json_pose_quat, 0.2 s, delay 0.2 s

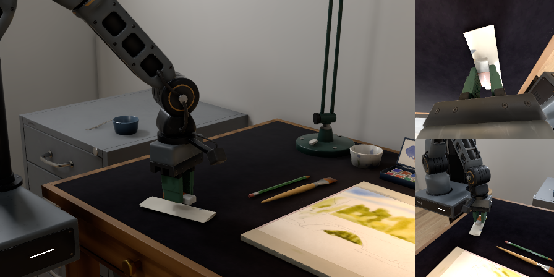R 220 385 38, 1 1 -100, 24 -97 -1, 21. Camera 1074 -326 500, -70 64 -31, 68 74 0
{"arm": {"position": [0.220, 0.385, 0.038], "rotation": [0.005, -0.993, -0.121, -0.004], "gripper": 0.021}}

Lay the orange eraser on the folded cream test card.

{"arm": {"position": [0.220, 0.385, 0.025], "gripper": 0.015}}
